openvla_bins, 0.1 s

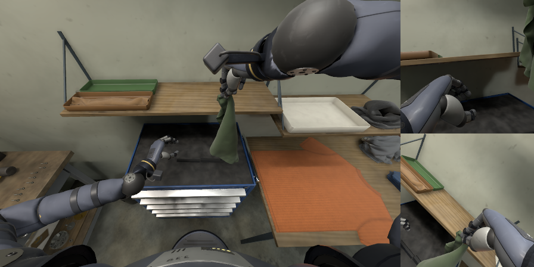R 70 -111 368, -7 43 90, -24 -88 40, 0, tips 13 42 124, 22 48 125, 3 51 126, -13 47 121, -27 49 109. L -110 61 599, 58 2 82, 14 98 -12, 31, tips 15 -24 125, 21 -70 126, 4 -70 125, -12 -70 121, -27 -72 109. Base. Head 0 49. Camera 1646, 0 -66 -75

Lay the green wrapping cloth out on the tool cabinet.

128 128 128 128 128 128 0 128 128 128 128 128 128 128 128 128 128 128 128 128 128 128 131 127 126 129 132 120 83 128 128 128 128 128 128 128 128 128 128 128 128 128 128 128 128 128 128 128 128
